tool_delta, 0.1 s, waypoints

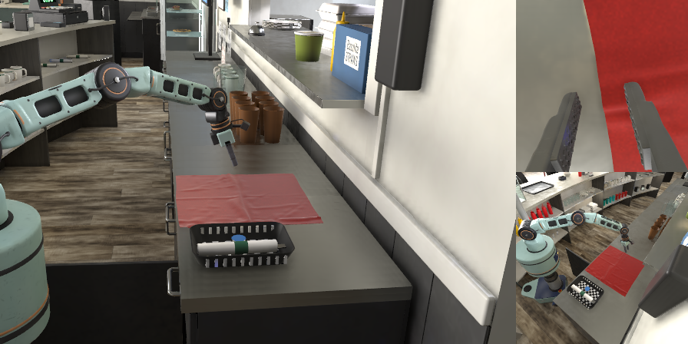R -51 600 1722, 34 94 6, 18 0 -98, 36. Camera 642, 1 34 94, 100 -4 0

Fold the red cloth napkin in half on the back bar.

R494504523500500500494
